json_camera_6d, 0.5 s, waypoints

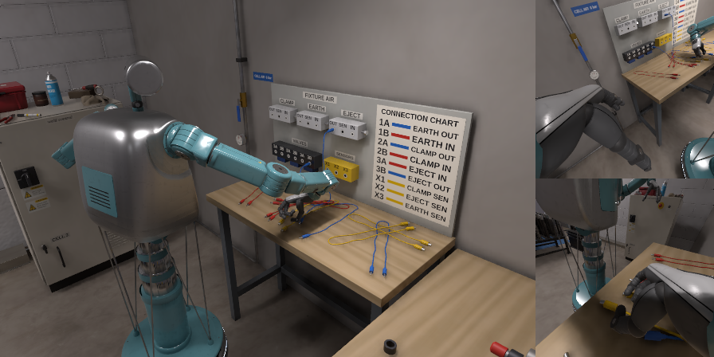R 79 169 1469, -31 95 -6, -78 -22 58, 12, tips 17 28 107, 18 66 108, 6 43 74. L -581 -150 1784, 27 96 3, -86 25 -43, 96, tips 15 12 123, 21 -106 124, 4 -106 125. Base. Camera 790, -6 -91 -41
{"right": {"position": [0.079, 0.169, 1.469], "rotation": [-0.541, -0.228, -0.810, -0.783, -0.217, 0.584], "gripper": 0.012, "thumb": [0.017, 0.028, 0.107], "index": [0.018, 0.066, 0.108], "middle": [0.006, 0.043, 0.074]}, "left": {"position": [-0.581, -0.150, 1.784], "rotation": [0.427, -0.087, -0.900, -0.864, 0.255, -0.434], "gripper": 0.096, "thumb": [0.015, 0.012, 0.123], "index": [0.021, -0.106, 0.124], "middle": [0.004, -0.106, 0.125]}, "base": [0.000, 0.000, 0.000]}

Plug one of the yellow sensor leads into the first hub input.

{"right": {"position": [0.064, 0.190, 1.457], "rotation": [-0.535, -0.232, -0.812, -0.788, -0.211, 0.579], "gripper": 0.012, "thumb": [0.017, 0.028, 0.107], "index": [0.018, 0.066, 0.108], "middle": [0.006, 0.043, 0.075]}, "left": {"position": [-0.581, -0.150, 1.784], "rotation": [0.427, -0.087, -0.900, -0.864, 0.255, -0.434], "gripper": 0.096, "thumb": [0.015, 0.012, 0.123], "index": [0.021, -0.106, 0.124], "middle": [0.004, -0.106, 0.125]}, "base": [0.000, 0.000, 0.000]}
